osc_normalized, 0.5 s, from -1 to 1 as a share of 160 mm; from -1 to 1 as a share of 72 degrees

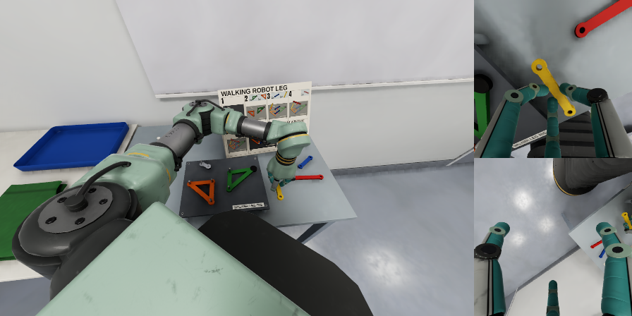R 384 -305 349, 0 0 -100, 56 83 0, 142, tips 0 -82 147, 71 41 147, -71 41 147. L 434 87 59, 0 0 -100, 57 -82 0, 18, tips 0 21 146, 14 -9 146, -12 -8 146. Base. Head 33 50. Camera 91 41 581, 54 35 -76, 54 -84 0

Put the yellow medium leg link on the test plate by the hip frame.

[-0.003, 0.002, 0.002, 0.000, 0.000, 0.000, -1.00, 0.000, 0.000, 0.000, 0.000, 0.000, 0.000, 0.000, 0.000, 0.000, -0.298, 0.670, 0.204, 0.004, 0.000, -0.119, 0.96, 0.000, 0.000, 0.000, 0.001, 0.007, -0.002, 0.000, 0.000, 0.000, 0.000, 0.000, 0.000, 0.000, 0.000]
